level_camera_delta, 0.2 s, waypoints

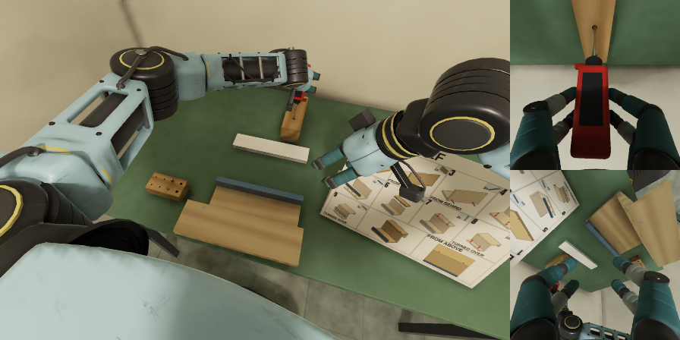R 150 348 244, -24 91 34, -82 0 -58, 48, tips 18 -32 131, 19 32 131, -19 32 131, -19 -32 131. L 139 441 624, 25 65 72, -95 1 32, 34, tips 18 22 128, 19 -29 131, -19 -28 131, -19 23 130. Base. Head 27 56. Camera 670, 0 83 55, 100 0 0

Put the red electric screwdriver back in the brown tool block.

R500500500500500501501t500499499i500501499m500500500r500499500 L500505499499501500485t499466482i500555463m500553465r500450463 B500500500 E496500
